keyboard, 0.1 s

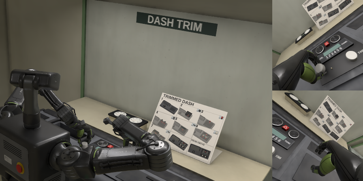R 34 780 1322, 0 100 0, 61 0 80, 46, tips 15 16 124, 24 77 126, 7 77 125, -10 40 65, -21 39 59. L -210 826 1473, 4 100 0, -60 2 -80, 26, tips 15 -25 124, 24 -67 125, 6 -67 125, -10 -43 56, -22 -42 51. Base. Camera 887, 3 33 94, 100 -8 0

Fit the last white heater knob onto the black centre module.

R> d21 s10 L> d6 f3 s8 x15
